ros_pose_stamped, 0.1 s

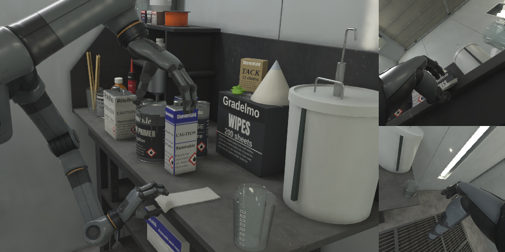R 595 38 402, 0 0 -100, 100 0 0, 96, tips 17 -13 122, 29 106 123, 6 107 125, -18 107 121. L 495 318 6, 75 65 -14, -11 -9 -99, 46, tips 17 -15 124, 26 -78 124, 6 -78 125, -13 -40 66. Camera 857 -715 598, -25 92 -30, 96 27 3
right_pose: {position: {x: 0.5948, y: 0.0376, z: 0.4015}, orientation: {x: -0.707, y: -0.707, z: 0.000, w: 0.000}}
right_gripper: {position: 0.0960}
right_thumb: {thumb_x: 0.0168, thumb_y: -0.0127, thumb_z: 0.1219}
right_index: {index_x: 0.0291, index_y: 0.1060, index_z: 0.1235}
right_middle: {middle_x: 0.0056, middle_y: 0.1070, middle_z: 0.1246}
right_ring: {ring_x: -0.0180, ring_y: 0.1068, ring_z: 0.1211}
left_pose: {position: {x: 0.4948, y: 0.3176, z: 0.0062}, orientation: {x: -0.686, y: 0.314, z: -0.273, w: 0.597}}
left_gripper: {position: 0.0461}
left_thumb: {thumb_x: 0.0168, thumb_y: -0.0155, thumb_z: 0.1235}
left_index: {index_x: 0.0264, index_y: -0.0779, index_z: 0.1245}
left_middle: {middle_x: 0.0056, middle_y: -0.0782, middle_z: 0.1246}
left_ring: {ring_x: -0.0131, ring_y: -0.0401, ring_z: 0.0665}

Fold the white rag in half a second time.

right_pose: {position: {x: 0.5949, y: 0.0377, z: 0.4012}, orientation: {x: -0.707, y: -0.707, z: 0.000, w: 0.000}}
left_pose: {position: {x: 0.4987, y: 0.3216, z: 0.0060}, orientation: {x: -0.688, y: 0.315, z: -0.272, w: 0.595}}
left_thumb: {thumb_x: 0.0166, thumb_y: -0.0148, thumb_z: 0.1237}
left_index: {index_x: 0.0265, index_y: -0.0777, index_z: 0.1245}
left_ring: {ring_x: -0.0131, ring_y: -0.0402, ring_z: 0.0670}
